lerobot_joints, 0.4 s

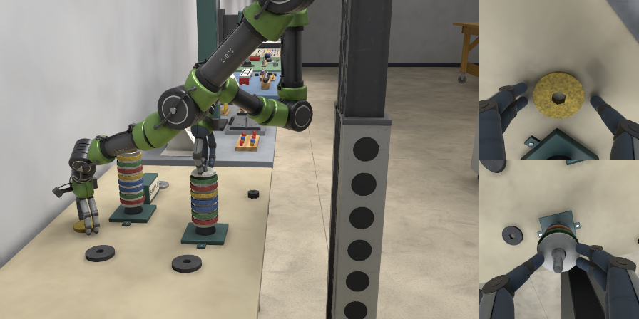R joints -43 -10 130 24 -87 147, 304 44 211, 0 0 -100, -14 -99 0, 46, tips 0 -31 145, 12 32 147, -12 32 147. L joints -15 37 32 37 -42 120, 667 16 17, -1 0 -100, 60 -80 0, 93, tips 0 56 146, 12 -55 146, -12 -54 147. Torso joints 732. Base. Camera 82 1358 631, 9 -95 -29, -100 -9 -1
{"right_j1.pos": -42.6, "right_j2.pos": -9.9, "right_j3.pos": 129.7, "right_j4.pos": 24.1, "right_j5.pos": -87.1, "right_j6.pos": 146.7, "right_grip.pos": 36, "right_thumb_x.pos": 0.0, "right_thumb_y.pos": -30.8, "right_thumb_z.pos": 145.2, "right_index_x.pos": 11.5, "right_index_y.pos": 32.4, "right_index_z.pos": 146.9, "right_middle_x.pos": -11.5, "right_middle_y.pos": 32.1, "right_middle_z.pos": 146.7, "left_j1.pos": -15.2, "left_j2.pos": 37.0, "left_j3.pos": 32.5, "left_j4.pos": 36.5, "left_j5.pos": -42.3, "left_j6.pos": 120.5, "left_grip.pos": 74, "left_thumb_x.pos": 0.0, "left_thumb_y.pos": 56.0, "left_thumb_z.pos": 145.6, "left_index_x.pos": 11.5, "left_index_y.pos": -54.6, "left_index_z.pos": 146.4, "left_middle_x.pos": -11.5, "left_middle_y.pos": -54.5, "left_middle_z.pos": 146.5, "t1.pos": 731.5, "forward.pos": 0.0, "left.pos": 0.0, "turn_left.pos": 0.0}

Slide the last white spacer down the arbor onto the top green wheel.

{"right_j1.pos": -42.6, "right_j2.pos": -9.9, "right_j3.pos": 129.8, "right_j4.pos": 24.1, "right_j5.pos": -87.1, "right_j6.pos": 146.7, "right_grip.pos": 66, "right_thumb_x.pos": 0.0, "right_thumb_y.pos": -51.1, "right_thumb_z.pos": 145.3, "right_index_x.pos": 11.5, "right_index_y.pos": 49.5, "right_index_z.pos": 146.9, "right_middle_x.pos": -11.5, "right_middle_y.pos": 50.3, "right_middle_z.pos": 146.7, "left_j1.pos": -15.2, "left_j2.pos": 37.0, "left_j3.pos": 32.5, "left_j4.pos": 36.5, "left_j5.pos": -42.3, "left_j6.pos": 120.5, "left_grip.pos": 74, "left_thumb_x.pos": 0.0, "left_thumb_y.pos": 55.7, "left_thumb_z.pos": 145.5, "left_index_x.pos": 11.5, "left_index_y.pos": -54.4, "left_index_z.pos": 146.3, "left_middle_x.pos": -11.5, "left_middle_y.pos": -54.8, "left_middle_z.pos": 146.5, "t1.pos": 731.5, "forward.pos": -0.2, "left.pos": 0.0, "turn_left.pos": 0.0}
